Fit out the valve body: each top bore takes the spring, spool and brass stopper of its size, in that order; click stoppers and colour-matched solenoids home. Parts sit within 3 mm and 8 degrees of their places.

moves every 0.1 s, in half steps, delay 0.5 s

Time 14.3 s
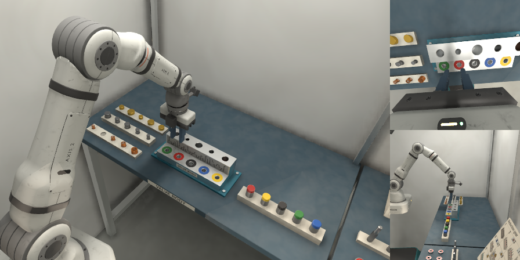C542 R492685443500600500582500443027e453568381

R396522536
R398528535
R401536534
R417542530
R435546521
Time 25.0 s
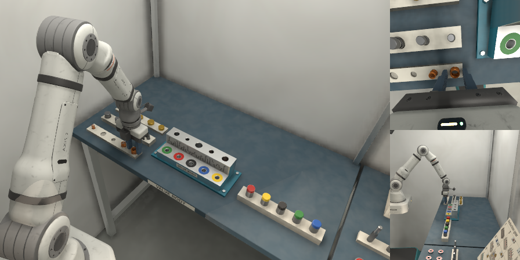C542 R455708448500600500583500443036e440574395

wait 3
R500482500
R502462499
R512440499
R528430497
R557430496
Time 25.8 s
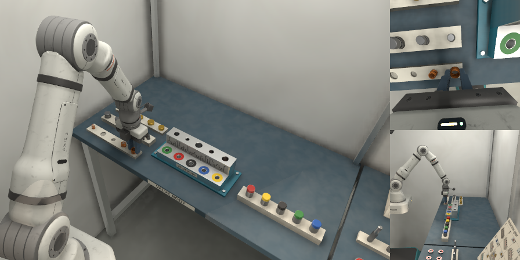C542 R455708448500600500583500443023e440574395

R580438491
R599452491
R605464489
R609476490
R609484490
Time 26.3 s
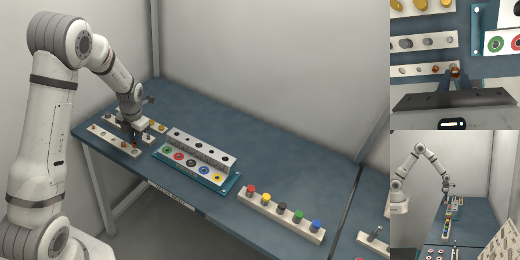C542 R457696448500600500583500444023e440569388

R611492490
R609498490
R598504489
R580510491
R557516496
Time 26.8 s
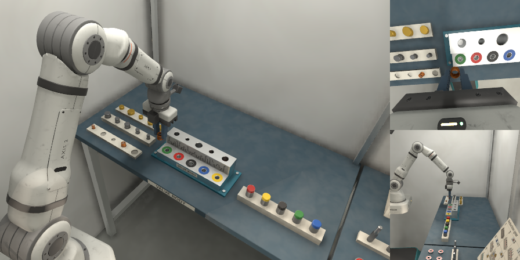C542 R483685446499600500583501444023e449567381

R534518497
R516510498
hold
hold
hold
